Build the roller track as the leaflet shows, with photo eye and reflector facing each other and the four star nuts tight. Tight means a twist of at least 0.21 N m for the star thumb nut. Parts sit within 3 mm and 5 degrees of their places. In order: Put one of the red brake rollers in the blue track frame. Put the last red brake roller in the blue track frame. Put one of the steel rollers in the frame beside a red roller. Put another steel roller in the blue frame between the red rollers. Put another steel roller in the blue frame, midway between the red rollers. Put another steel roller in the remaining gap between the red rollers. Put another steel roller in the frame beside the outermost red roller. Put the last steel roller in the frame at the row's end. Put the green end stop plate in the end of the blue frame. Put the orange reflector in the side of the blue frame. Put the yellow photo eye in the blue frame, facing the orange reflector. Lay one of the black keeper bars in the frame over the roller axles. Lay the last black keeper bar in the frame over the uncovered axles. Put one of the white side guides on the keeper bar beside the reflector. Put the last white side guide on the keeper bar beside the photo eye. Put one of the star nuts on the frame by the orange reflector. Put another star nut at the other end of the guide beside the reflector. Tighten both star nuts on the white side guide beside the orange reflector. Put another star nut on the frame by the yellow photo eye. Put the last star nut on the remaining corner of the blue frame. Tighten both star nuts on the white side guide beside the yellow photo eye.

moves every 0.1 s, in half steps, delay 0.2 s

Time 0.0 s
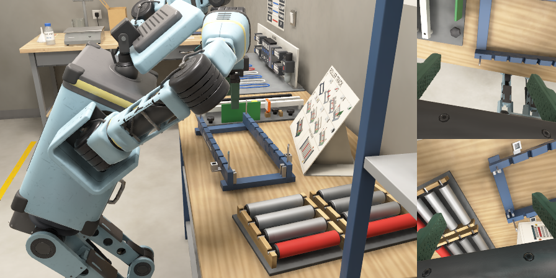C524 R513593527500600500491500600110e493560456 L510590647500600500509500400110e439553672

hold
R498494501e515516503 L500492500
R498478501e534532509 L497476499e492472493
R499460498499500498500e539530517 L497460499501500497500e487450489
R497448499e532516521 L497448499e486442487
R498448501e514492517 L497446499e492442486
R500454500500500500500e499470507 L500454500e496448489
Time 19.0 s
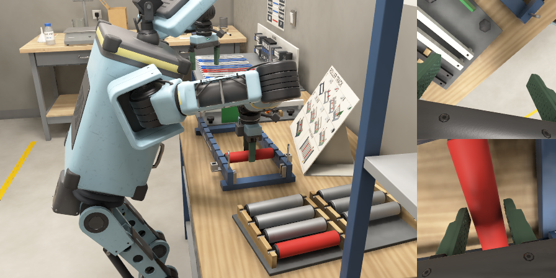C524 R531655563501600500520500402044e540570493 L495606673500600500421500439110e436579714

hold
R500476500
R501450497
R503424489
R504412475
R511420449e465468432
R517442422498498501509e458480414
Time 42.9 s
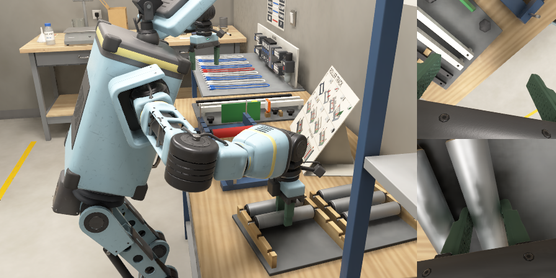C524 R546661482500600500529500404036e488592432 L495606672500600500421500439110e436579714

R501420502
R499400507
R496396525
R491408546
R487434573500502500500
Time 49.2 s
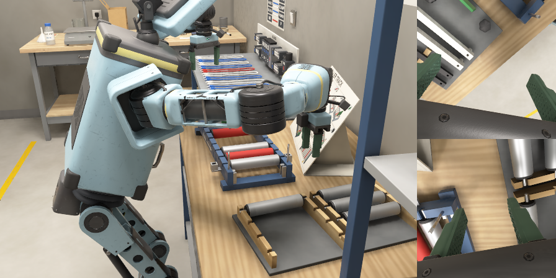C524 R573631522500600500525500403053e526576461 L495606672500600500421500439110e436579714

R568500420500496500500
R568500420
R566504421499498498500
R564514422
R561528428499498498500e519508522
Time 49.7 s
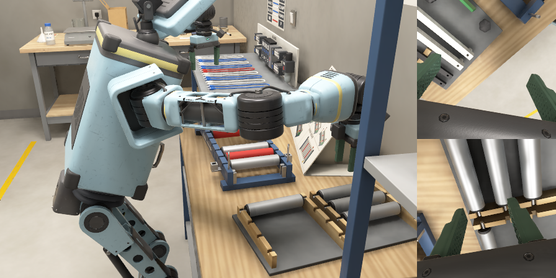C524 R591632500499600501528501404053e525578459 L495606672500600500421500439110e436579714

R547550445
R533566464
R515560482
R504540495
R500518500
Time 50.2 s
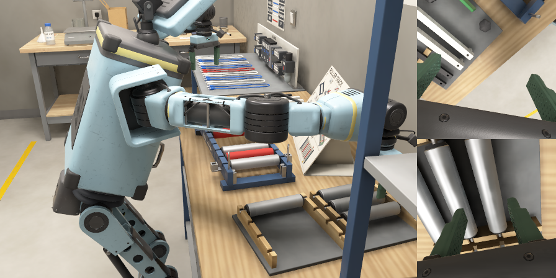C524 R604644485499600501529501404053e529583464 L495606673500600500421500439110e436579714

hold
hold
R500518500
R500536500
R500548500
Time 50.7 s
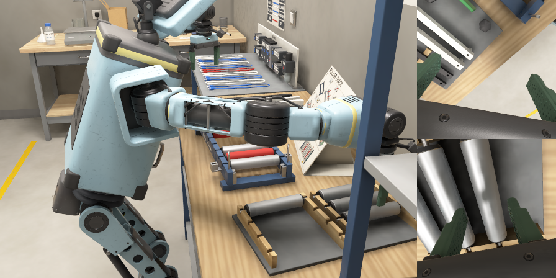C524 R604647484500600501529501404053e529585464 L495606673500600500421500439110e436579714

R502548499
R500542500
R500528500
R500514500
hold
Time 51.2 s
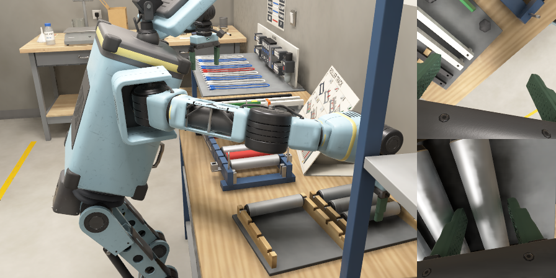C524 R604659484500600501529501404053e530590465 L495606672500600500421500439110e436579714

hold
R499500498498500501474
hold
hold
hold
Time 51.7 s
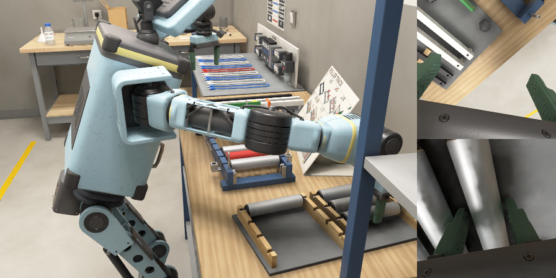C524 R604660484500600500529500404040e530591466 L495606672500600500421500439110e436579714

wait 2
R501476502
R501448502
R501418502
R496400505
R486396521e491452491
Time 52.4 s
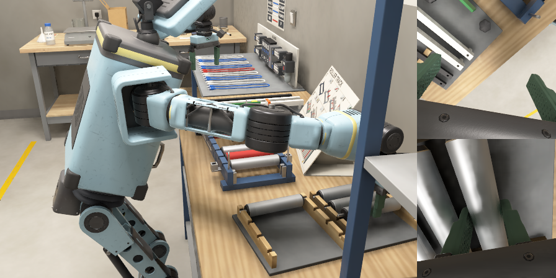C524 R604655484500600500529500404036e530588465 L495606672500600500421500439110e436579714

R473408538
R456436558
R443462574501502502500
R437484585
R436494587501502502500
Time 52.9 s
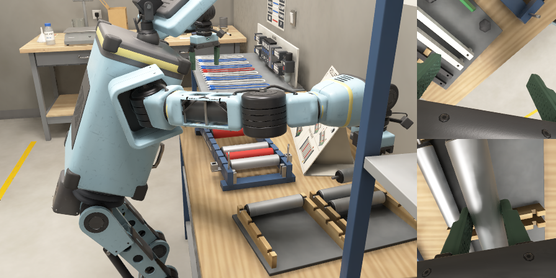C524 R598631492500600500529500404036e527578462 L495606673500600500421500439110e436579714

R434498588e497492499
R435500590502502499500e505488509
R435500590e508486514
R432500589501502502500
R434498588501504502500
